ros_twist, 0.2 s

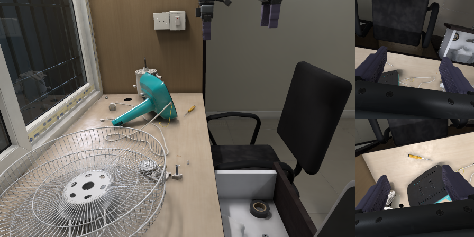R 463 16 354, 0 0 -100, 0 100 0, 94. L 252 195 407, 0 0 -100, 0 100 0, 94. Base. Camera 534 1159 461, 5 -91 -40, -100 -4 -3

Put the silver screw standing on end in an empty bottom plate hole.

right_twist: {linear: {x: 0.000, y: 0.000, z: 0.000}, angular: {x: 0.00, y: 0.00, z: 0.00}}
right_gripper: {position: 0.094}
left_twist: {linear: {x: 0.000, y: 0.000, z: 0.000}, angular: {x: 0.00, y: 0.00, z: 0.00}}
left_gripper: {position: 0.094}
cmd_vel: {linear: {x: 0.000, y: 0.166}, angular: {z: 0.01}}
